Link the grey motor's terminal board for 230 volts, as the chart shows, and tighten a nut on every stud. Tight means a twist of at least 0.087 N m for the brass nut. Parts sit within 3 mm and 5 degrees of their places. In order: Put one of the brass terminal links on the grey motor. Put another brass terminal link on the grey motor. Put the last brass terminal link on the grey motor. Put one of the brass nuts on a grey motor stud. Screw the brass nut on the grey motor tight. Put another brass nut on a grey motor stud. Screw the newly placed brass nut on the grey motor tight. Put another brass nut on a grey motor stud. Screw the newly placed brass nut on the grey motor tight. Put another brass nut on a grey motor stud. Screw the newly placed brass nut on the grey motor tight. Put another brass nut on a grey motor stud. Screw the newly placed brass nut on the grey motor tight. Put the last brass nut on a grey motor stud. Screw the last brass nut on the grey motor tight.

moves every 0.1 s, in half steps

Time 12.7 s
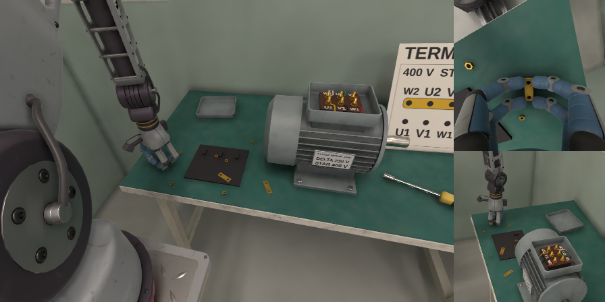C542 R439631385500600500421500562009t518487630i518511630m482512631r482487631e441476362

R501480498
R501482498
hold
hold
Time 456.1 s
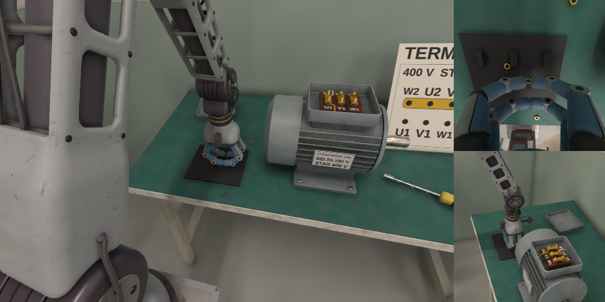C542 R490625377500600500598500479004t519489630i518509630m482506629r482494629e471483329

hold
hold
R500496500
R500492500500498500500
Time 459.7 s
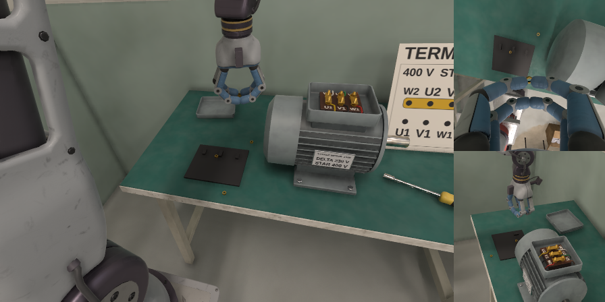C542 R503573376500600501600500501004t519490630i518510631m482506630r482494630e464469300

R530480495498496499500
R530482498500496500500
R532486499500496500500
R533486497500496500500
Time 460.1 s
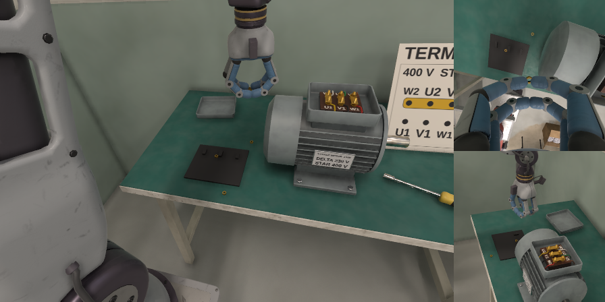C542 R510569375500600500600500504004t519490630i518510631m482506630r482494630e466469300

R533488497500496500500
R531488496500496500500
R533488497498496499500t500503498i501493496
R534488496499496497500
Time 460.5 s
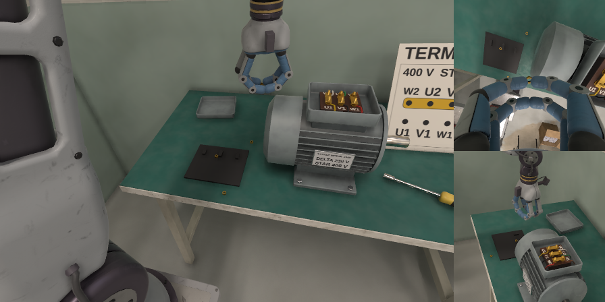C542 R517567374500600500600500507004t519490630i518510631m482506630r482494630e468470301

R534492496500496500500
R534492496500496500500
R536494497500496500500
R534494496500496500500i501494497
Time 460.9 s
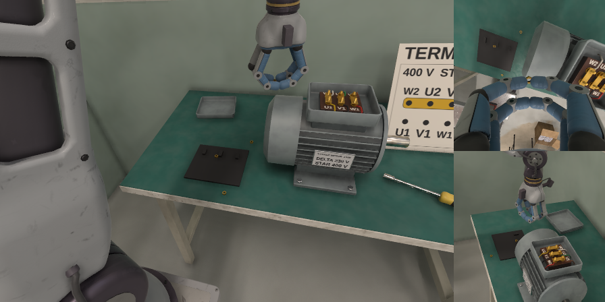C542 R524565374500600500599500510004t519490630i518510631m482506630r482494630e471471302

R534494496500496500500
R532494495i501494496
R534494496501496498500
R534498496
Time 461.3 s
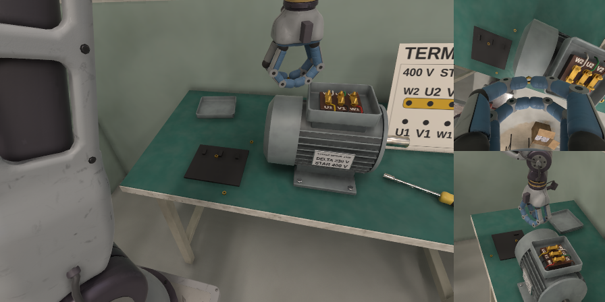C542 R532564373500600500599500513004t519490631i518510631m482506630r482494630e474472303

R534498496500496500500i501494497
R534498496500496500500
R534500496500496500500i501494497
R534502496500496500500i501494497
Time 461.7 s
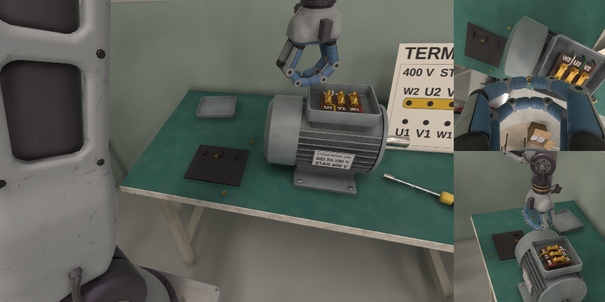C542 R539563371500600501599500516004t519490631i518510631m482506630r482494630e478473304

R534502496500496500500i501494497
R532500495500496500500i501494497
R533504493498496499500i501494497
R534504496499496497500i501494497
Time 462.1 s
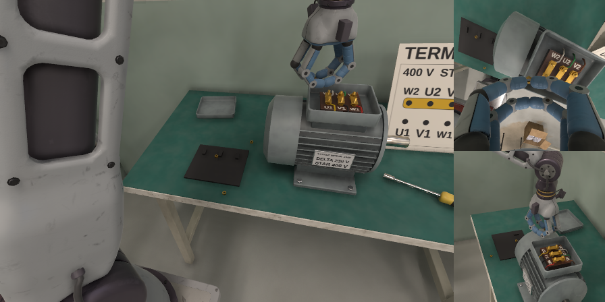C542 R546564370500600500598500519004t519490631i518510631m482506630r482494630e482475306

R535504494500496500500i501494497
R533502493500496500500i501494497
R533502493500496500500i501494497
R533502493i501494496
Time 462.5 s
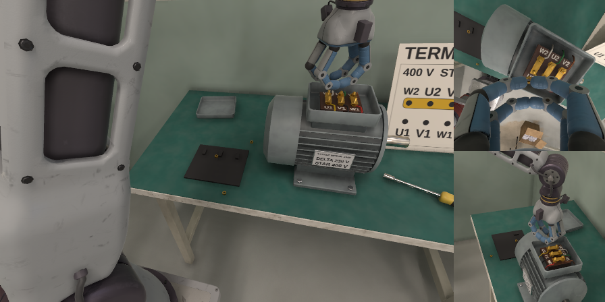C542 R553564369500600500598500522004t519490631i518510631m482506630r482494630e486477307

R535506494500496500500i501494496
R532510495i501494496
R528514495501496498500i502494497
R520518497i502494497
